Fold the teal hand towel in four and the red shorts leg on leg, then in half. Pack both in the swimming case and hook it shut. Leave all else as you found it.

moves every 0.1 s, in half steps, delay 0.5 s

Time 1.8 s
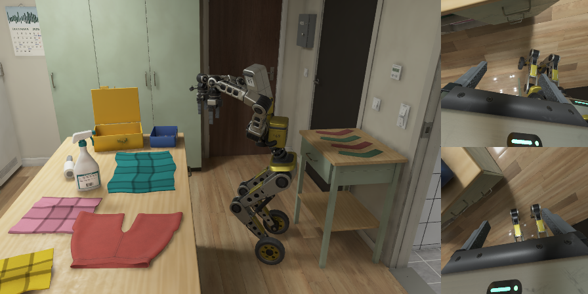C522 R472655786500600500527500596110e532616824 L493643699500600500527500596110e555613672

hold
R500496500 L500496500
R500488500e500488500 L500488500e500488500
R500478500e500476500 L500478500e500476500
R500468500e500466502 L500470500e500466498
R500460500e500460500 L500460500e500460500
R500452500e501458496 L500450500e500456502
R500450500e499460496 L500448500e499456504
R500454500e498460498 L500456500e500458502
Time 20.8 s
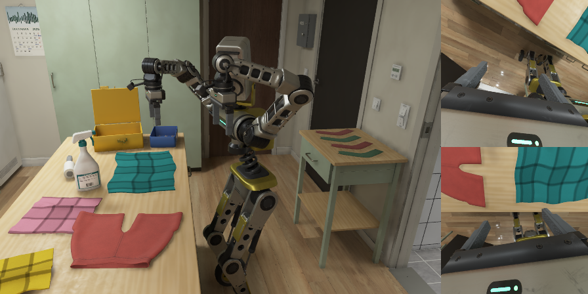C522 R435605574500600500464500593110e460566640 L504593517500600500464500593110e570563533

R456524579500530500496e484486570 L504500499
R457526575500530500500e481496568
R455526575500530500495e474506568
R455528575500528500500e469514567
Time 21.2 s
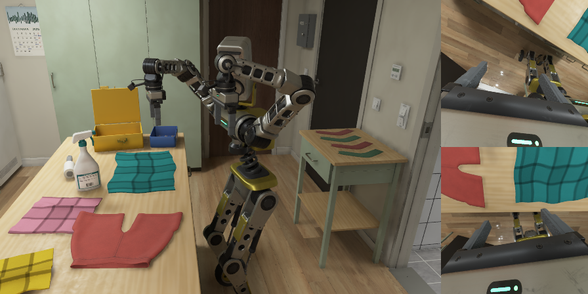C522 R432607580500600500471500596101e457563649 L503594517500600500464500593110e570563532

R455528573500528500496e471518564
R458530569500528500500e472524560 L500500500
R458532567502530500495e475526556
R459532565502530500500e480526551
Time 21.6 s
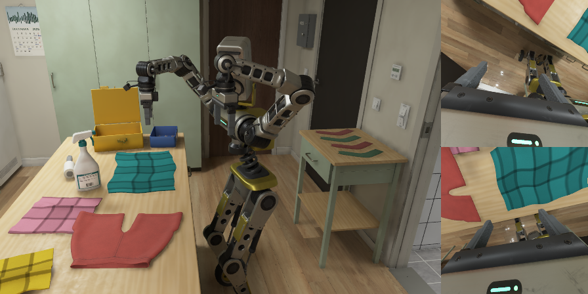C522 R422612598500600500494500600092e452562665 L504594517500600500464500593110e570563532

R459530563500528500496e480528549
R460532561500528500500e481532547
R460532559500528500496e481534543
R461534556500528500500e486530538
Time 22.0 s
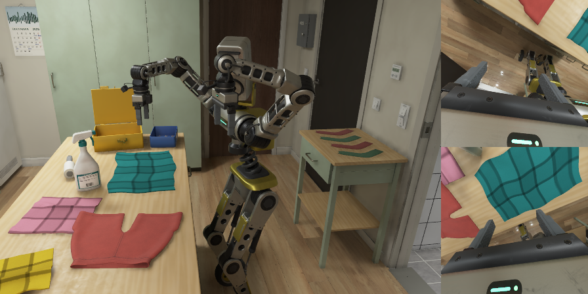C522 R412619613500600500516500599083e446567678 L504594517500600500464500593110e570563532

R463534554502526500495e489530535
R463536552502526500500
R464536550500528500497
R465536546500528500500e489532526
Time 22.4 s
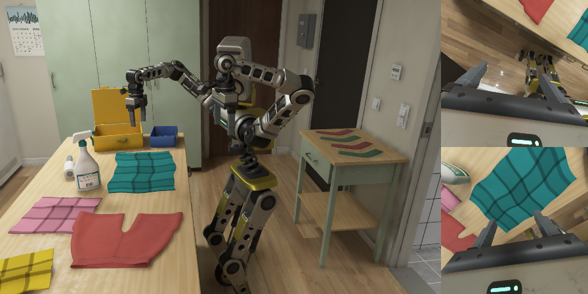C522 R403626628500600500538500593075e441574689 L504593517500600500464500593110e570563532

R465538544500526500497e487540526
R463538544500526502500e490534522
R465538542500526502496
R468540541500526500500
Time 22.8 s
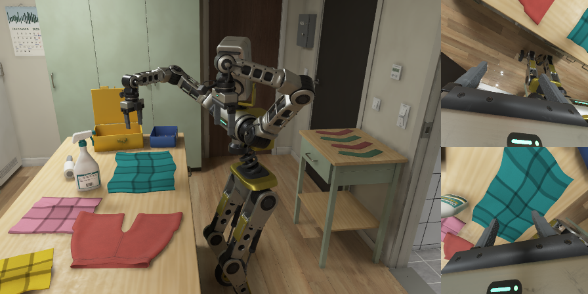C522 R394634639501600500556500583067e439580696 L504593517500600500464500593110e570563532

R468542541500526500497e491534515
R466544540500526500500
R468544539500526500497
R471544535502524500500
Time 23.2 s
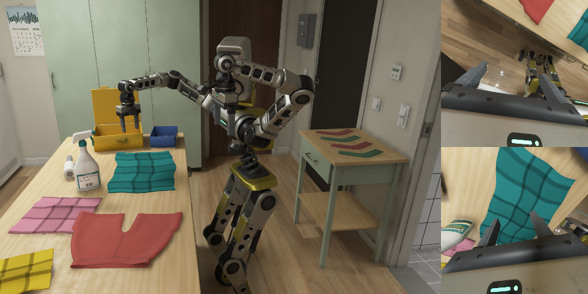C522 R386642649500600500572500569060e437588701 L504593517500600500464500593110e570563532

R471546535502524500497
R469548533500524502500
R470548531500524502496
R472548529500524500500
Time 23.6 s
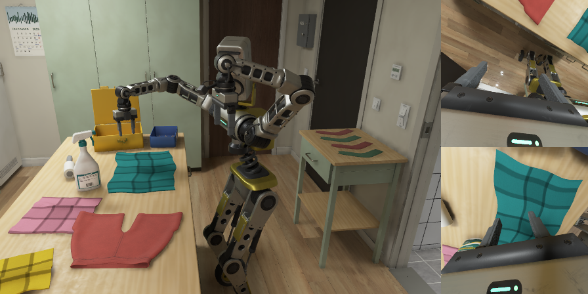C522 R379652658501600500585500553054e435594703 L504593517500600500464500593110e570563532

R472548527500524500497e489534494
R473550525500524500500e489536492
R476546520500522500500e490532488
R486526509500512502500
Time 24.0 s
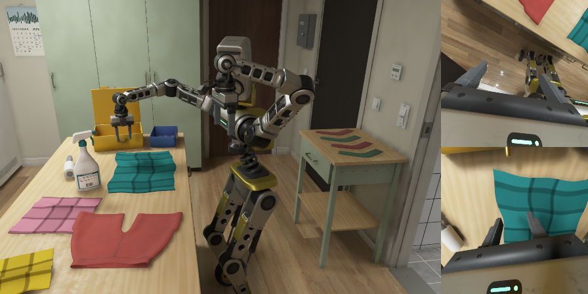C522 R372662666500600500593500536047e433600703 L504593517500600500464500593110e570563532

R496506501500504502500
hold
R500500500
hold
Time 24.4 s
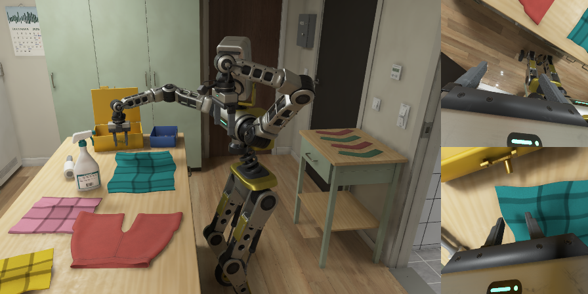C522 R366673672501600500598499518044e431607700 L504593517500600500464500593110e570563532

L500500498
L505502493502502502500
L511506486501502504500
L514510480501504506500
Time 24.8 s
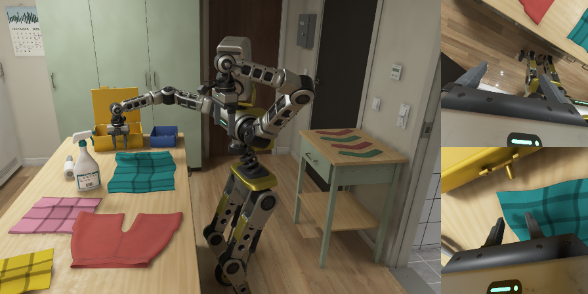C522 R365675672500600500599500515044e430608700 L504593517500600500464500593110e570563532

L517514475502506509500e525526487
L520520471504508511500e530532483
L521524467504510511500
L519530465504512513500
L515538464503516515500
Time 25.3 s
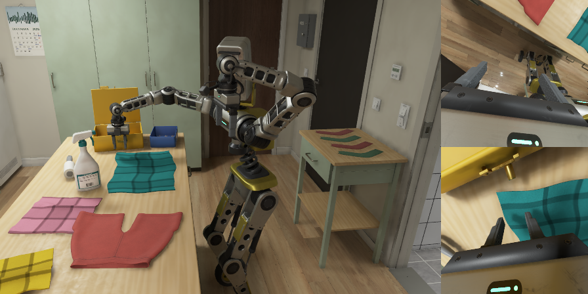C522 R365675672500600500599500515044e430608700 L506595515497600501466498594110e573566530

L511544465503520515500
L502548468503524515500
L491552472501528516500
L478556477499532516500e498578459
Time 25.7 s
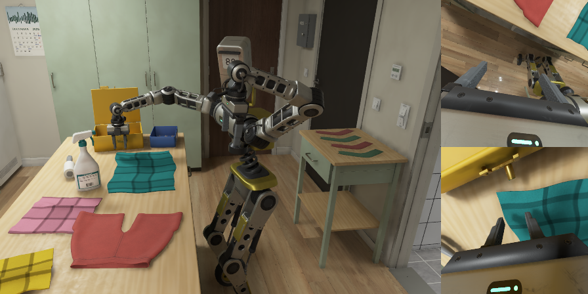C522 R365675672500600500599500515044e430608700 L510600508488599504473492596110e580575525

L466554485495536515500e484582454
L453552493493540517500e472576456
L439546500491544517500e459566457
L420542511491544517500e442564454
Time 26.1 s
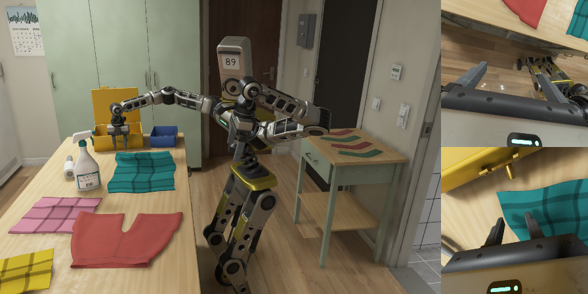C522 R365675672500600500599500515044e430608700 L511611500476597510493488599110e584590518

L402540524495538515500e425554455
L389534535500532512500
L387532547502524509500e401534466
Re502498500 L387530557507516503500e399522474
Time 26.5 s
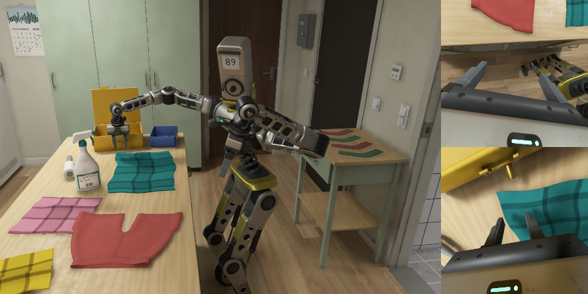C522 R365675672500600500599500515044e430608700 L500622499468594514525494597110e578607508

L391528566510512500500e399512482
Re500498498 L398522572506510499500e400504491
L405524577504510499500e405498498
Re502498500 L413518579502510498500e407492506
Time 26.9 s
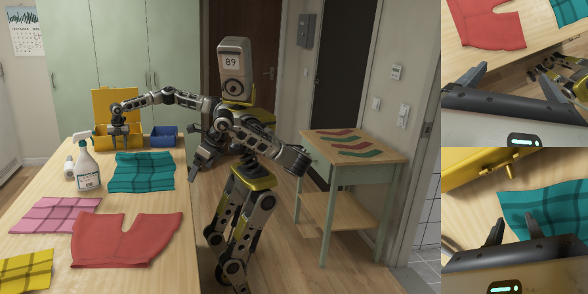C522 R365675672500600500599500515044e430608700 L477630506464591522548498587110e558618499

L424516579498510498500e414486514
L434516577496508497500e419484517
L443514574494506497500e427480520
L452512568494506499500e439480521
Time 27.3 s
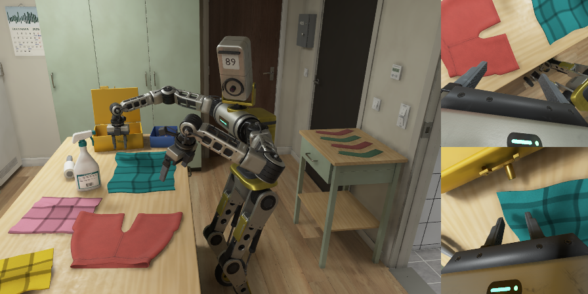C522 R365675672500600500599500515044e430607700 L454636522467590529556494582110e536619496

L460512559492506500500e442480523
L465510552492506500500e453482521
L473508546494506499500e457482522
L481508537494504499500e468486518
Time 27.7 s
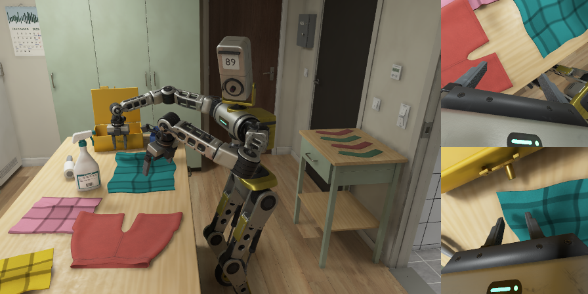C522 R365675672500600500599500515044e430607700 L439640539472591529562494578110e517615500

L484506528494502501500e477490514
L490504518e486490509
L494502509e493496505
L497500504500500500500
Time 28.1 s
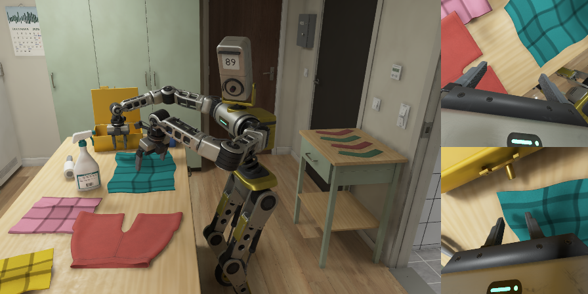C522 R365675672500600500599500515044e430607700 L431642551474593525565498576110e506611505

hold
hold
hold
L480516510502502502492
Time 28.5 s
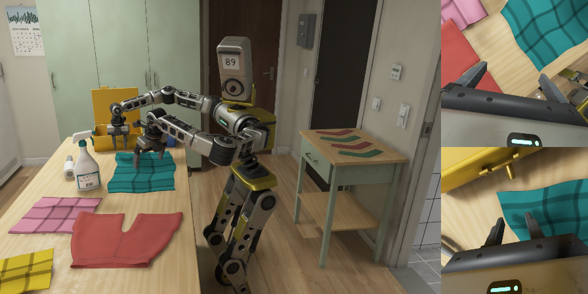C522 R365676672500600500599500515044e430607700 L428643555474594523566500575110e502609507

L459532523504504503484
L452538527
L452536527504502503491
L452536527503502505500
L452536525503502505492
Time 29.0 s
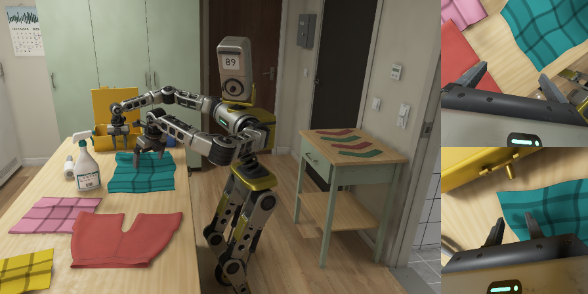C522 R365675672500600500599500515044e430607700 L428643556474594523566500575110e501610508

L452538525503504505500
L452536527503504505492
L452536527503502505500
L452536525503502505491
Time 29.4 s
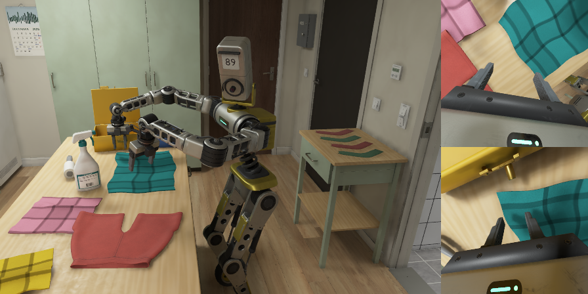C522 R365675672500600500599500515044e430607700 L417651562473593526568499573085e492614513

L452536525e470514537
L452536525504502503492e470514541
Re500506502 L452536527503504505500e469518543
L452536527503504505492
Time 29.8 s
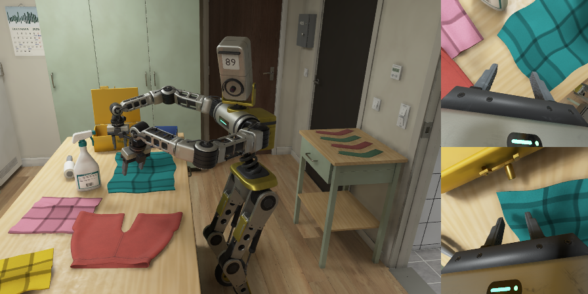C522 R365675672500600500599500515044e430607700 L406659568471591529570500571069e485619520

L452536527503502505500
L457530524
L475520513502500502500
R500500500 L491506504
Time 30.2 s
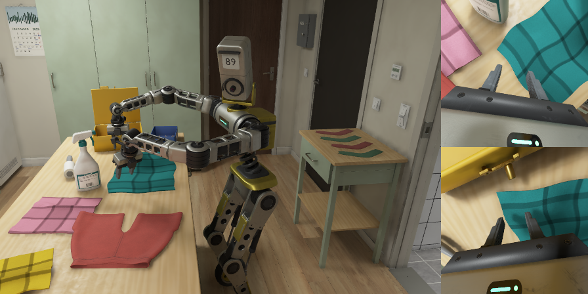C522 R365675672500600500599500515044e430607700 L395668573470590532571499570052e478623530

hold
hold
R500514502 L495512503
R499526504 L493524505
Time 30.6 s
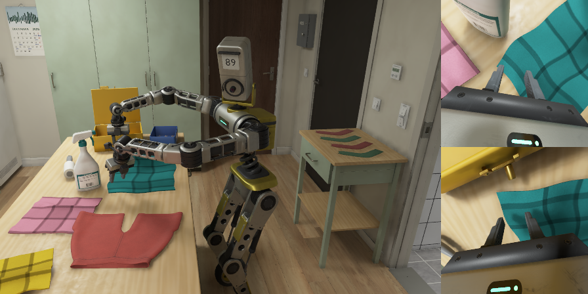C522 R365675672500600500599500515044e430608700 L386675579468589534573500569044e472627540

R499530506 L493526507
R501528504 L493522507
R502524502 L495520505
R500520502 L495520503
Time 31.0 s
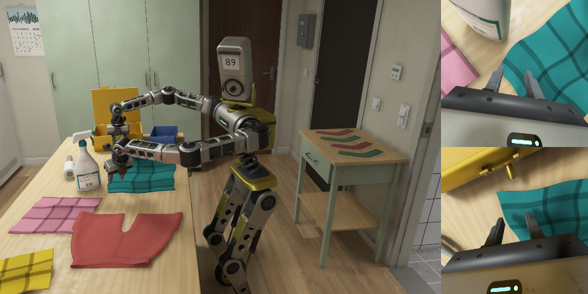C522 R365676672500600500599500515044e430608700 L385676579468588534573500569044e472627540

R500518502 L495516503
R500514502 L497512504
R500510502 L500510500
R500508500 L500510500
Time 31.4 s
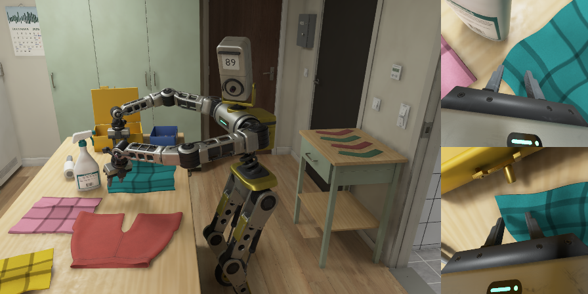C522 R365682673500600500599500515044e430611701 L384681581468588534573500569044e471630544

R500508498 L500508500
R500508500 L500506500
L500506500
R500504500 L500506500
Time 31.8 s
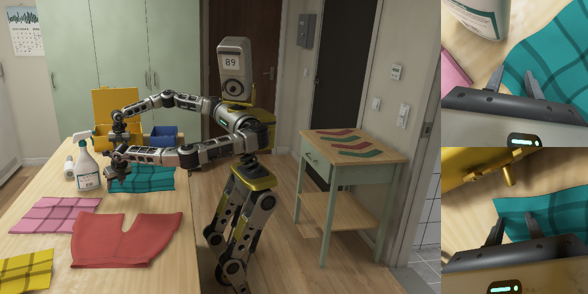C522 R365686674500600500599500515044e430613700 L383684581468588534573500569044e471631545

hold
hold
R500504500500500500492 L500504500498500500492
hold
